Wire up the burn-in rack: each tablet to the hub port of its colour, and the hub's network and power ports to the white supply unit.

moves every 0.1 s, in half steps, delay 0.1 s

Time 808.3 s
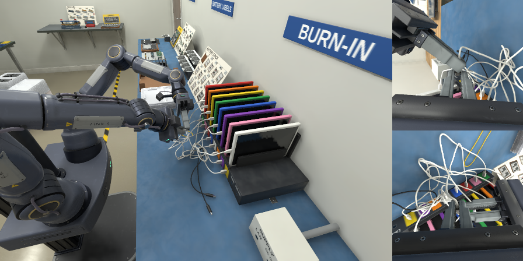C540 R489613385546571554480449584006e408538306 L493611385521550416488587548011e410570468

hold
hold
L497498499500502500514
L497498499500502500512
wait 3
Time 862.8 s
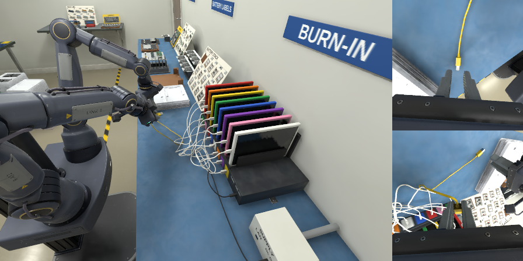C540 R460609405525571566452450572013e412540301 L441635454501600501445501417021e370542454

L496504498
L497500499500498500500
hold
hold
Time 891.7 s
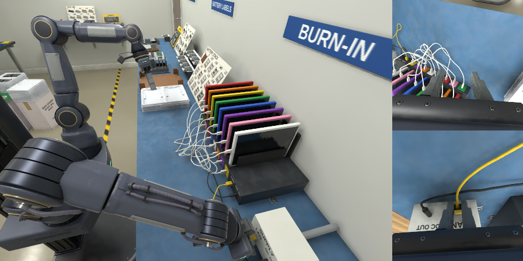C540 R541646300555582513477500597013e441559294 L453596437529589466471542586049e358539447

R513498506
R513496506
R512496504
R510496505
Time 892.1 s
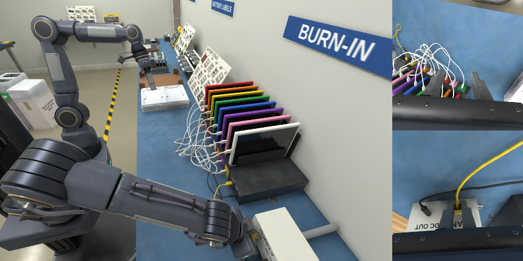C540 R543646300555583513477500597013e442560295 L453596437529589466471542586049e359539447

hold
hold
R507496503
R502496503
R498498501
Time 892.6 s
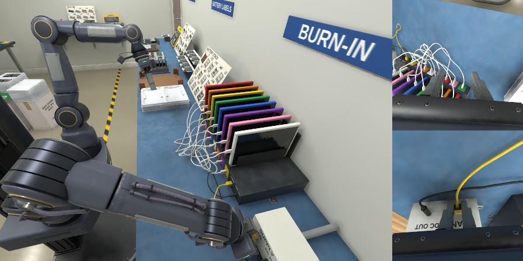C540 R543646300555583513477500597013e442560295 L453596437529589466471542586049e359539447

R497498502
hold
R495496503 L496498500
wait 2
R497496502
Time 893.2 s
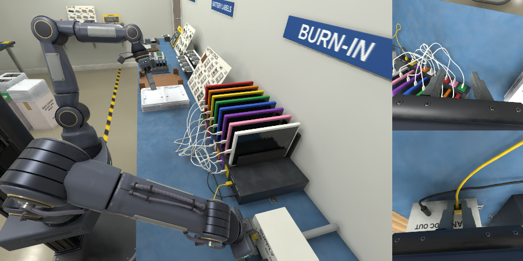C540 R543646300556582513477500597013e441560295 L453596437529589466471542586049e358539447

R497498502500498500515
R497498502500500500510
hold
hold
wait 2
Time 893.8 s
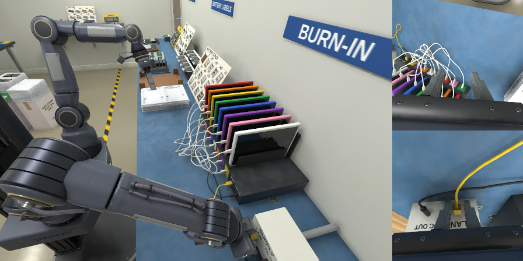C540 R542646300556582513477500597023e441560295 L453596437529589466471542586049e358539447

R497496499
R489484498
R481470496
R471458495
R465450494500498500504
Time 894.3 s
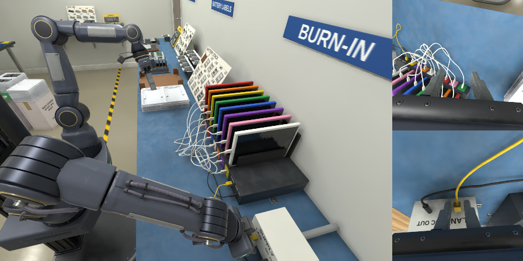C540 R541643300556582513477500597023e439558295 L453596437529589466471542586049e358539447

R457446492500498504500
R449440495503498508509
R445440500503496512500
R441438500505496516504
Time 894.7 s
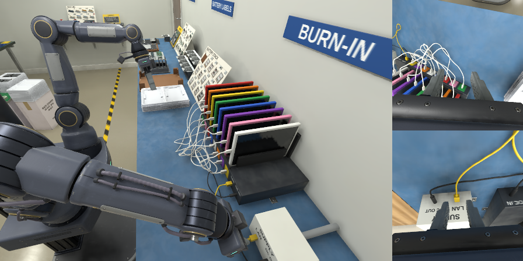C540 R530630298552584514476498597032e426549294 L453596437529589466471542586049e358539447

R442442502505496516500
R444446502505494516504
R443446508505492516500
R441446516506492517504
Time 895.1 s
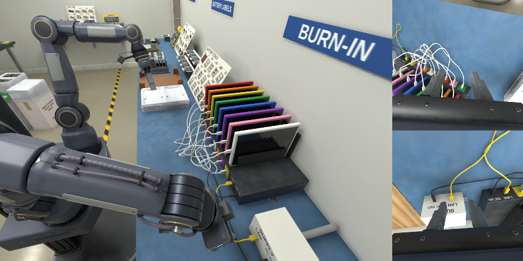C540 R520619299543588519473493596040e419546293 L453596437529589466471542586049e358539447

R439444523506492517500
R437446524506490517503
R440448524507490519500
R445452526507492519500
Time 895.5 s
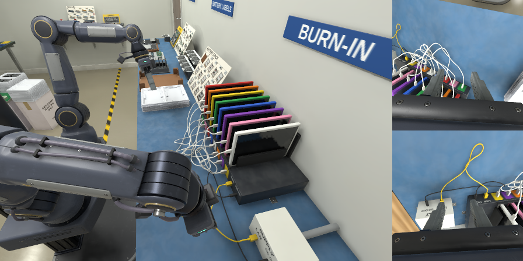C540 R507607303531592525469485594047e411543293 L453596437529589466471542586049e358539447

R450456525505492516500
R456462524506492513503
R468472516505494511500
R480484510503496508500
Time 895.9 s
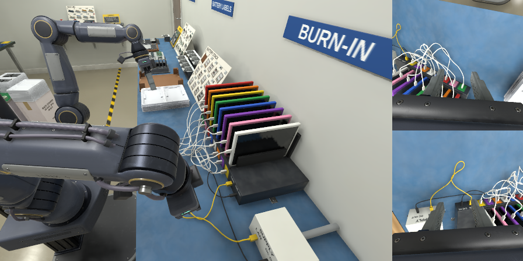C540 R496598308519593531466477591050e407541293 L453596437529589466471542586049e358539447

R492492505
hold
R497498499
hold
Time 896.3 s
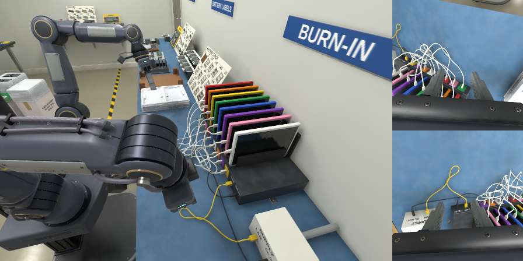C540 R494596309515594532465475590050e407541293 L453596437529589466471542586049e358539447

hold
hold
hold
R497500499
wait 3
L502502496502500499500
L508504490505500497496
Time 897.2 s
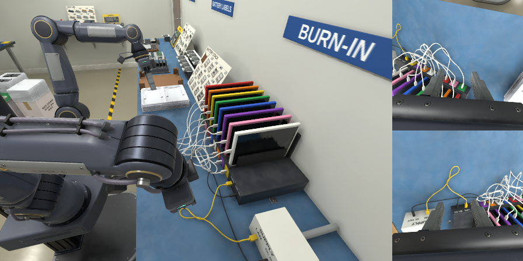C540 R494596309515594532465475590050e407541293 L453596437529589466471542586049e358539447

L514506481508500495500
L522510474509498492494
L529516467512498490500
L534518464516498488494
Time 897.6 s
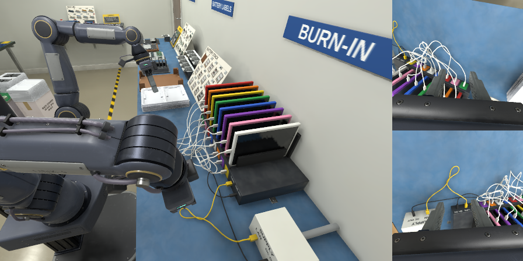C540 R494596309515594532465475590050e407541293 L457597434533590471472539588043e359539447

L540518458519498485500
L542520454519498485494
L545524452520498483500
L547526451520498483494
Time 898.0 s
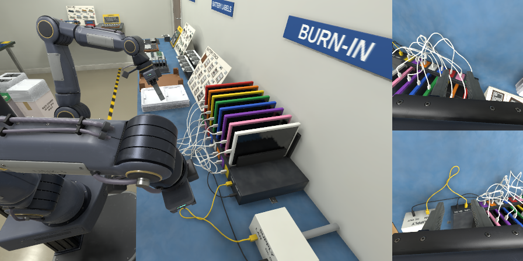C540 R494596309515594532465475590050e407541293 L465602425541589483474530592031e364539447

L548526453520498483500
L550526451521498482494
L546524454519500481500
L542524459517500482494
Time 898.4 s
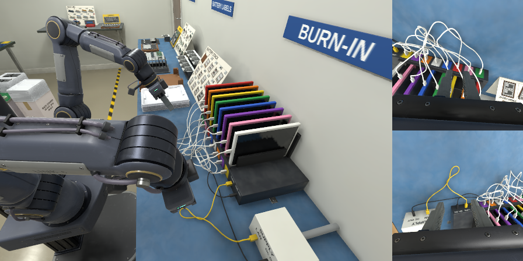C540 R494596309515594532465475590050e407541293 L476608414553585497476518595019e374539444

L539526465516498485500
L536528467515498486496
L535530470515500486500
L535532473515500486500e551508465
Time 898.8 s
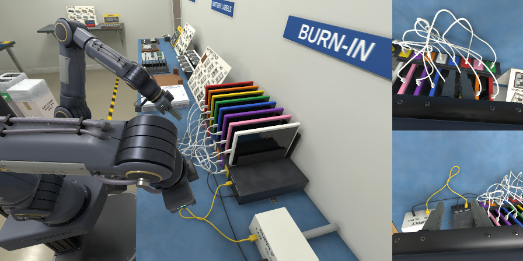C540 R494596309515594532465475590050e407541293 L486614406562578507477510597008e385540438

L533534474513498487500
L531536475511498488500
L529532482508500490500
L527530490506500494503
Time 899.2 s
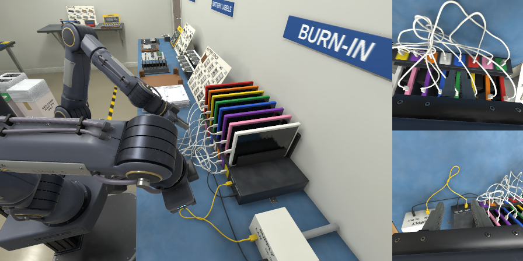C540 R494596309515594532465475590050e407541293 L494623399570570516477501597008e398542427

L528528499502500496503
L524524501502500499503
L524522504500500500503
L523520502499500498496
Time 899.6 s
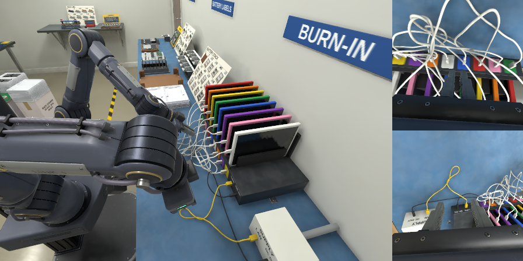C540 R494596309515594532465475590050e407541293 L500628398571568517477500597011e403545424

L521520503
L519514500500500500497
L518512498
L516512495500500500505
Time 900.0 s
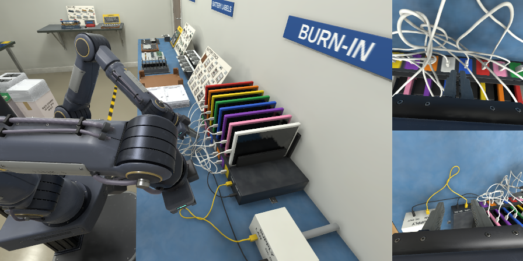C540 R494596309515594532465475590050e407541293 L505632399571568517477500597005e408547422

L515512493
L512510490
L511508491
L510508494500502500504
